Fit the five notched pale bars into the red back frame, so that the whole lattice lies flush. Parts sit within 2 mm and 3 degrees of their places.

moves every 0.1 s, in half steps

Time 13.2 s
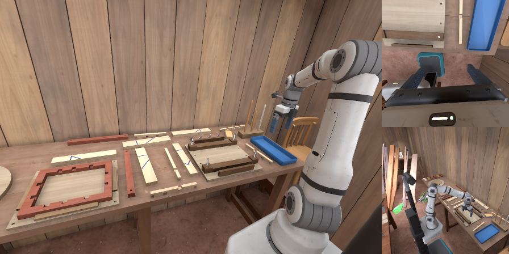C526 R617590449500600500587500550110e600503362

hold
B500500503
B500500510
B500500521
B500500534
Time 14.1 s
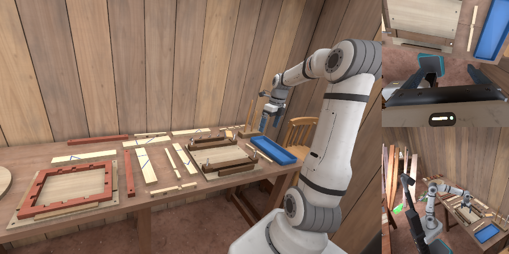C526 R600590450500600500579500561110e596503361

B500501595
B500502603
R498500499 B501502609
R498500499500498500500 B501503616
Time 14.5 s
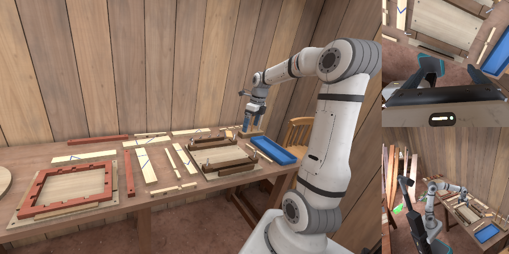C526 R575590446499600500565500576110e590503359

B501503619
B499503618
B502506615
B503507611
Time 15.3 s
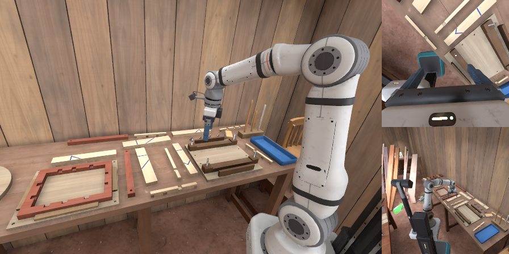C526 R522590421500600500521500598110e576503351

B498508578
B500511564
R490500494 B499511554
R503500503500502500500 B498510545
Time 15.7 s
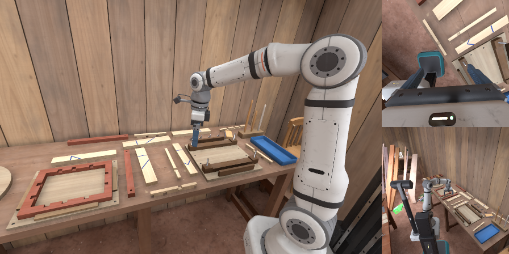C526 R510590410500600500507500600110e573503348

B499512532
B499512519
B499512507
R505500507 B500512494
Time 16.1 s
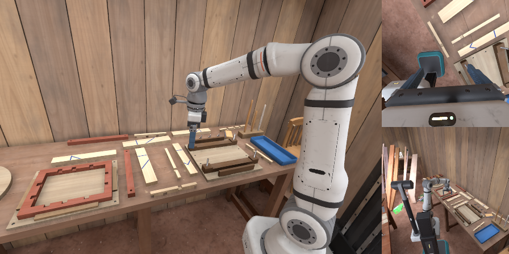C526 R507590407500600500504500600110e572503346

B502512482
B505512467
B507512449
R502500502 B509511433
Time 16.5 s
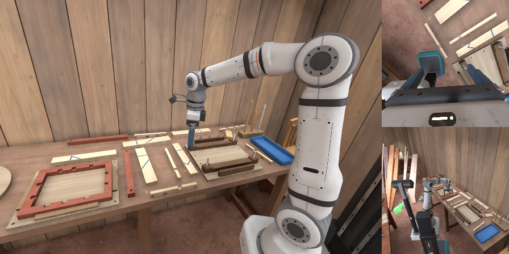C526 R507590411500600500508500600110e569503347

B512510420
R500500502 B514509406
B515508392
R500500502500502500500 B517507381
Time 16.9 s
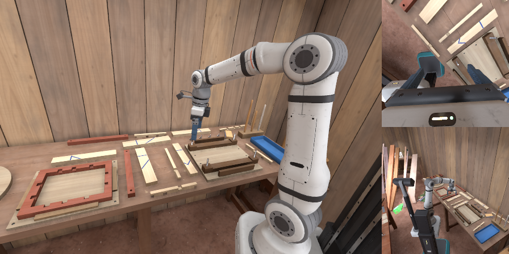C526 R513590424500600500523500597110e565503352

B519505373
R501500502 B521503366
B520504361
B521502359
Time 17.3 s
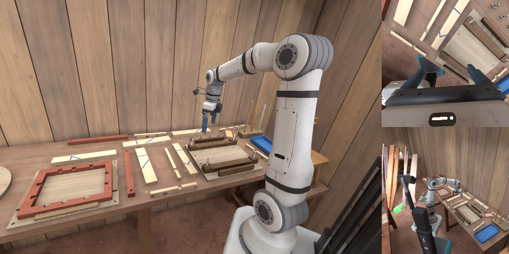C526 R530590442500600500546500589110e563503359

B524496365
R498506511 B525496368
B522500374
B524495379
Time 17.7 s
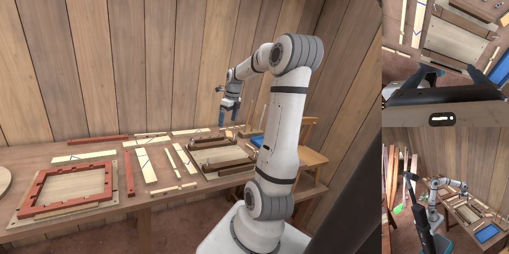C526 R554589457500600501569499572110e563503369

B524491391
B521495399
B520494404
R499496494 B521488422
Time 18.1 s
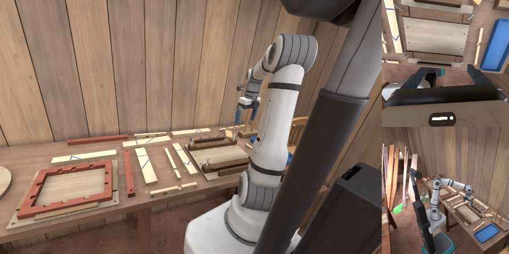C526 R579589466500600501585499552110e565503378

B517492435
R494498495 B514493442
B514489457
B510488470
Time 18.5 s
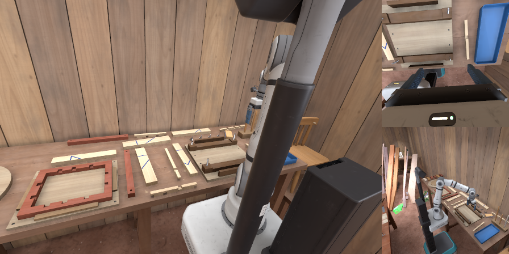C526 R595591470500600500592500538110e567503384

R499502504500498500500 B506490478
B503489484
R499500502 B500488491
hold
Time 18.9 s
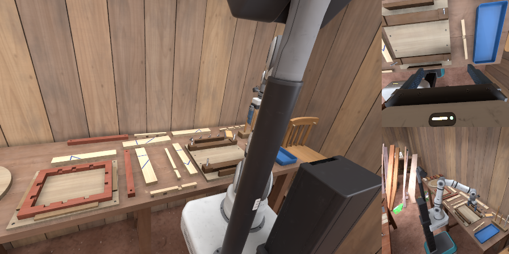C526 R596591470500600501593500537110e567503386

hold
hold
hold
hold
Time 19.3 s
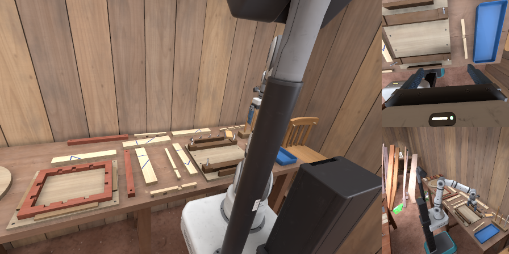C526 R597590470500600501593500536110e567503386

hold
hold
hold
hold
R499506518502508499460 B500500500
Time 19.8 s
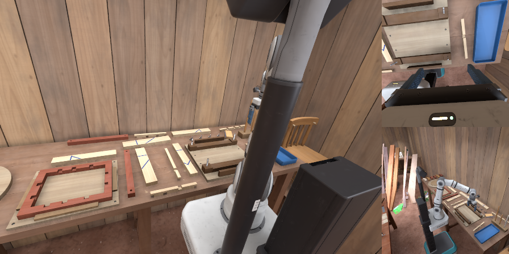C526 R597590469500600501593500536110e567503386

R496512543504520499460
R492520571509532498460
R489528593511542497460
R488536613515550498460
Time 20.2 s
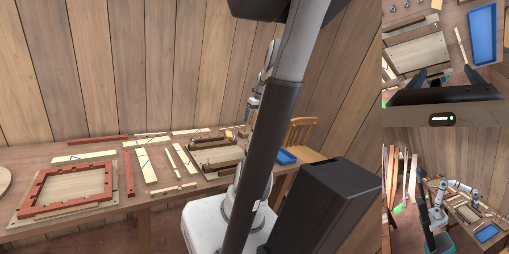C526 R595594483502600506599497515090e569506395

R486542627517556499460
R486546631518558501460
R484546631520558502460
R485550629520558504467
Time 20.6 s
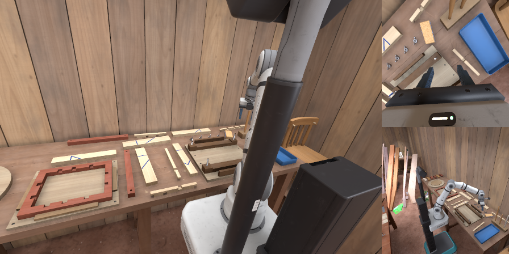C526 R592603510506598516596498473054e570514415

R485554627522556504500
R488560626521554506500
R487562623522554509500
R488566619522552509500
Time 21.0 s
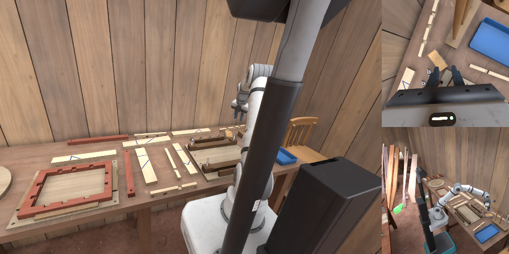C526 R589616537510596526577509437030e570529434

R490568612521548508500
R491564595519540508500
R493558579517532507500
R497552566513524506500
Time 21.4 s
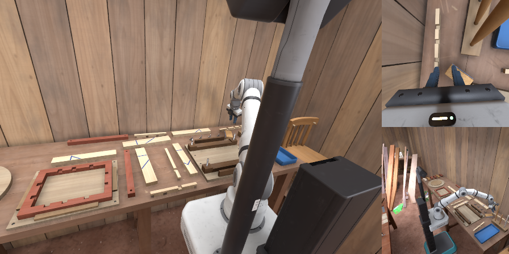C526 R587628555514593533557520420030e569546449

R500550556509518505500
R502546542507512504500
R504538528506506502500
R504520514
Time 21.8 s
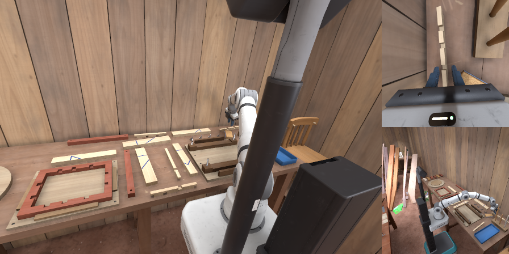C526 R587639567515592537546527415030e569559456

hold
hold
hold
R503514511500502500500
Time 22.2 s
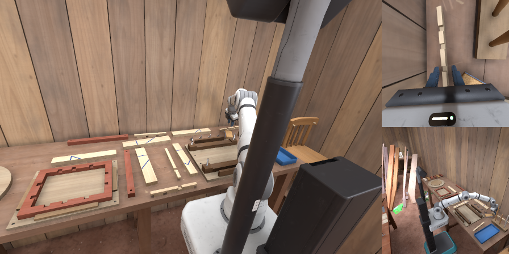C526 R587640567515591538546528415030e569560457

R508528521
R511540526
R510540524
R507538519
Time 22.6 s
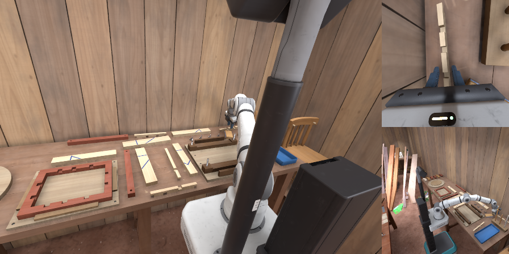C526 R589646572515591537545527415030e570570461

R506534514
R504520507
hold
hold
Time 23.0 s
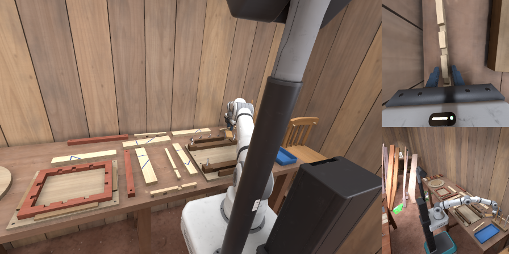C526 R590652574515591537545527415030e571576462

R500498500500500500478
hold
hold
hold
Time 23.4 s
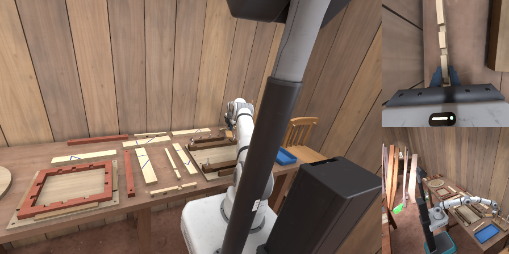C526 R590652574515591537545527415018e571576462

hold
hold
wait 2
R500480500
R499456498
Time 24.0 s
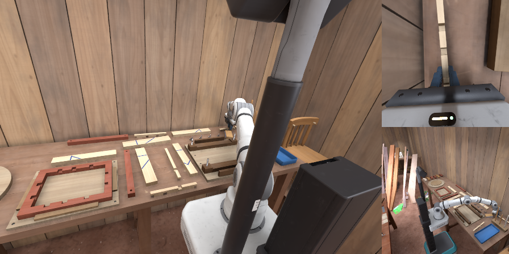C526 R590651574515591537545527415015e571576462

R489426488498496499500
R472416473497488497500
R445432446493476494500
R419460420488464492500
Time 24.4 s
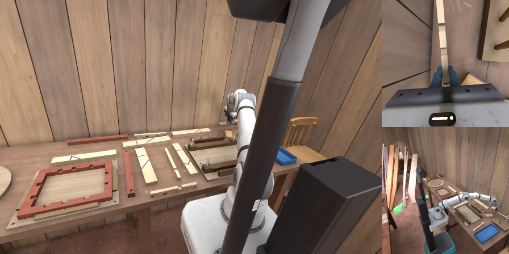C526 R583636568514592537553525419015e568560457

R406476408486460492500
R403480405486458492500
R403480405486458492500
R403480405487456494500
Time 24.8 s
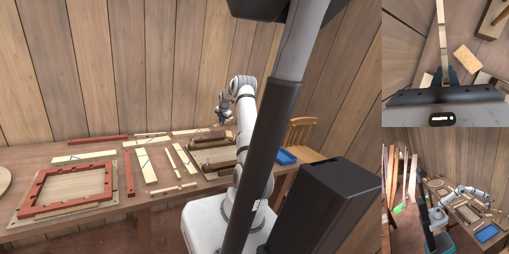C526 R563631548510594532577513437015e559539444

R404482407487456494500
R404480407489456495500
R402480407489456495500
R402482407489456495500
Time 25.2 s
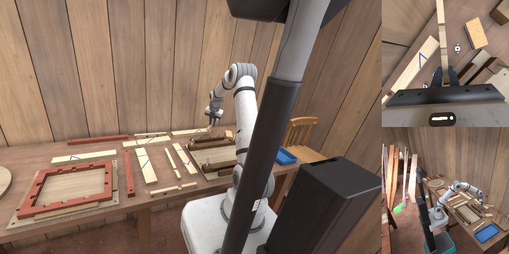C526 R543627528505596527593506464015e551526432

R402484407489456495500
R402484407490456497500
R402486407492456498500
R404488407492456498500
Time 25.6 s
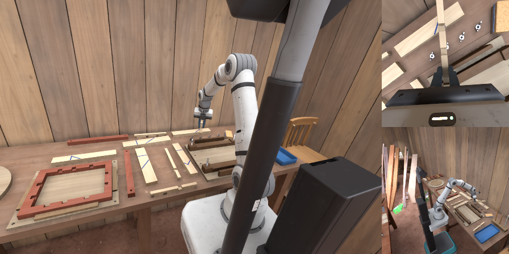C526 R525624511501597522600501492015e544518419

R402490407492456498500
R402492407492456500500
R400494406492454500500
R400496406494454500500
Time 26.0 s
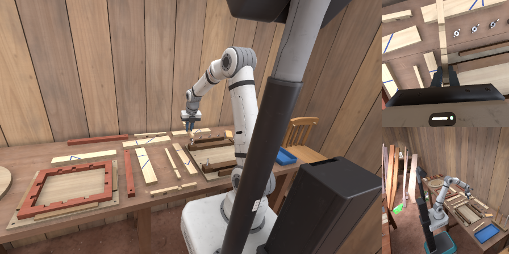C526 R502622488495599516596500529015e539513409

R400498406496454501500
R400500406495454503500
R400500406495454503500
R400504406495454503500
